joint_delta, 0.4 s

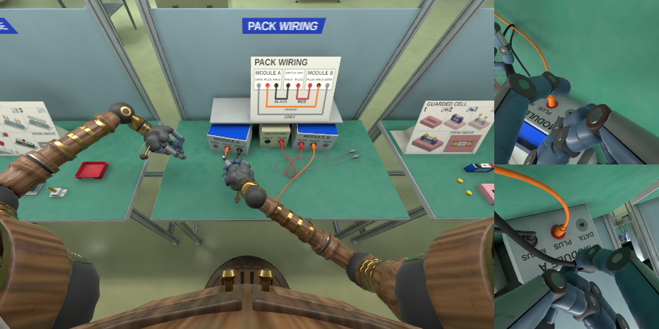R joints 75 22 -127 118 -20 -50 20, 605 86 129, 80 41 -44, 20 51 83, 0, tips 0 34 115, 12 0 178, 0 -8 140, -11 0 178. L joints 70 70 -97 96 100 -73 -33, 635 312 178, -3 -54 -84, -58 70 -43, 0, tips 0 -35 115, 24 0 179, -1 8 140, -25 1 179. Torso joints 495. Base. Head 0 56. Camera 107 3 877, 56 0 -83, 0 -100 0

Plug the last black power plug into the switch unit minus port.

R566479530529548394541500t500500507i487500492m500492487r512500493 L609478472638364632631500t500500507i500500500m500509487r500500500 B500500500
